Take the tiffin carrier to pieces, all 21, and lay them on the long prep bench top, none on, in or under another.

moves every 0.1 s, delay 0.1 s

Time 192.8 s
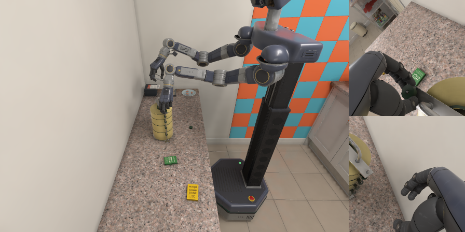C536 R468632544500600500421500438041t515519625i524575625m506575625r490540566l479539560e551616588 L480654476500600499522501598017t515470624i524440626m506437625r490458556l479458551e566616501

L502500500t500502500i500498500m500498500r500501500
Lt500503500i499497500m500497500
Lt500504500i499496500m500496500
Lt500508500i500488499m500492499r500501502l500501501
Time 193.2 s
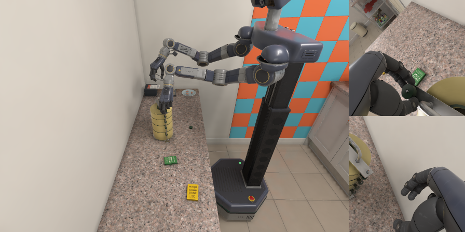C536 R468632544500600500421500438041t515519625i524575625m506575625r490540566l479539560e551616588 L480654476500600500522500598023t515473624i524436626m506433626r490459556l479458551e566616502

Lt500506500i500487499m500494500r500501506l500502505
Li500493500r500501505l500501504
Li500499500l500501503
L501499499501501500500i500502500r500500502l500500502
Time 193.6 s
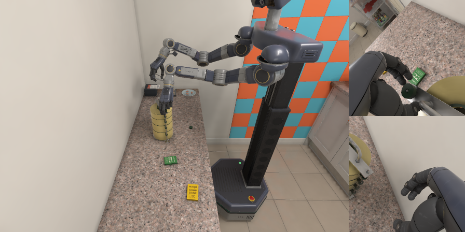C536 R468632544500600500421500438041t515519625i524575625m506575625r490540566l479539560e551616588 L481654476500600500522500597038t515479624i523425625m506427625r490460561l478460555e566616502

L502499499501508500500r500500502
L502499499500516500500r500500502l500500502
L502499499500526501500r500500502
L502499499500534501500r500500503l501501502e521514504
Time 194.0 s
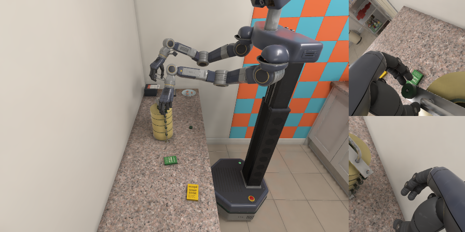C536 R468632544500600500421500438041t515519625i524575625m506575625r490540566l479539560e551616588 L481654476500600500539500592038t515480624i523426625m506427625r490460564l478460558e571620503

L502500498500536500500e518512503
L501500498500536500500e513510501
L500500499500535501500e509508499
L501499499500533501500
